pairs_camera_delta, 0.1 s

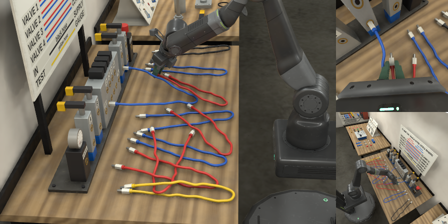R -44 -151 2011, -34 60 73, 60 -46 65, 15. Base. Camera 1025, -5 -84 -54

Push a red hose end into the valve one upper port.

position x=+0 y=-2 z=-1 rotation rx=+0.0 ry=-0.4 rz=-0.3 grip=-15 | base forward=+0 left=+0 turn_left=+0.0
